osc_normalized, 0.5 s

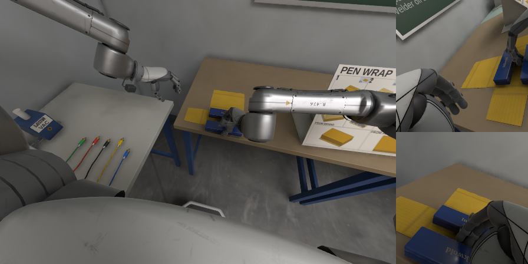R 502 -7 24, 6 32 -94, 100 2 7, 50, tips 13 17 134, 25 83 135, 7 83 135, -11 84 131. L 545 241 112, 15 -15 -98, -70 68 -21, 54, tips 13 -15 134, 25 -86 135, 6 -86 136, -11 -86 131. Base. Camera 125 18 510, 55 13 -83, 23 -97 0

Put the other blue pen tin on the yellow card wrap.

[-0.007, -0.003, 0.074, -0.098, -0.477, -0.013, 0.07, 0.000, 0.008, 0.000, 0.000, 0.000, 0.000, 0.000, 0.000, 0.000, 0.000, 0.000, 0.000, 0.000, -0.002, 0.001, 0.000, 0.000, 0.000, -0.05, 0.000, 0.000, 0.000, 0.000, 0.000, 0.000, 0.000, 0.000, 0.000, 0.000, 0.000, 0.000, 0.000, 0.000, 0.000]
